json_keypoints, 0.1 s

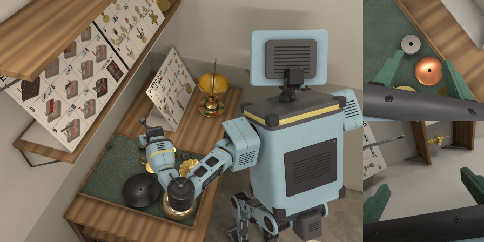R 477 -34 342, 62 70 34, -23 -25 94, 110. L 341 570 128, 59 5 -81, 8 -100 0, 61. Base. Camera -591 700 1274, 64 -21 -74, -32 -95 -1
{"right": {"points": [401.8, -118.5, 300.8, 491.3, -17.7, 280.7, 462.0, -50.5, 402.6]}, "left": {"points": [269.8, 563.9, 224.8, 343.7, 529.3, 128.0, 337.4, 609.8, 128.1]}, "base": [0.0, 0.0, 0.000]}

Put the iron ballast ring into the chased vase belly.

{"right": {"points": [401.7, -118.6, 300.2, 491.2, -17.7, 280.0, 461.9, -50.6, 401.9]}, "left": {"points": [266.5, 589.1, 200.0, 344.4, 555.9, 106.5, 339.1, 633.5, 106.9]}}
